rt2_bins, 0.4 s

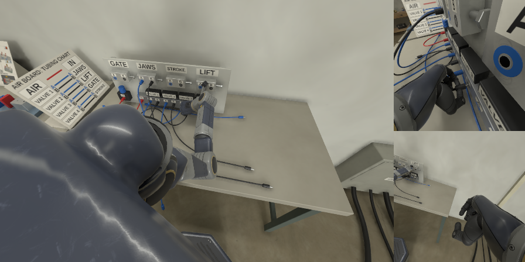R 381 -474 1271, 1 45 -90, 82 51 26, 10, tips 17 29 106, 18 64 108, 6 44 74, -10 40 66, -21 39 59. L 483 606 900, 37 31 -88, 63 -77 0, 2, tips 17 -34 106, 18 -57 107, 7 -45 63, -10 -43 56, -22 -42 51. Base. Head 50 50. Camera 82 58 1516, 41 49 -77, 77 -64 0

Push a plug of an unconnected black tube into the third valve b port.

0 128 128 128 128 128 128 230 128 128 128 128 128 128 128 128 128 128 128 128 128 128 128 132 131 127 126 128 136 255 128 128 128 128 128 128 128 128 128 128 128 128 128 128 128 128 128 128 128 128
